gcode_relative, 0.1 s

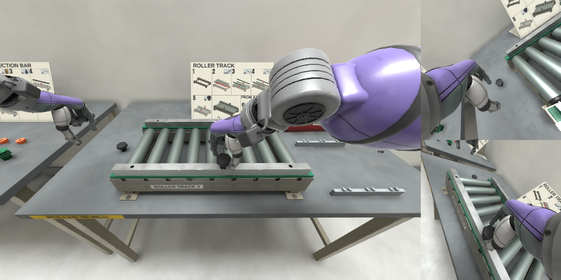R 448 -32 948, 0 1 -100, 79 62 0, 29, tips 14 17 124, 16 77 126, 6 44 73, -10 41 65. L 527 358 967, 0 0 -100, -100 -1 0, 33, tips 15 -13 124, 15 -80 126, 6 -43 74, -10 -40 66. Base. Head 0 39. Camera 202 0 1204, 78 0 -63, 0 -100 0

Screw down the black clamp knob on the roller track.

T1 G91 G1 X-0.1 Y-0.5 Z-0.5 A0.0 B0.0 C0.0 S27.6
T1 M100 (thumb) -0.1 2.5 0.0
T1 M100 (index) 0.1 -2.9 0.0
T2 G91 G1 X0.0 Y0.0 Z0.0 A0.0 B0.0 C0.0 S33.7
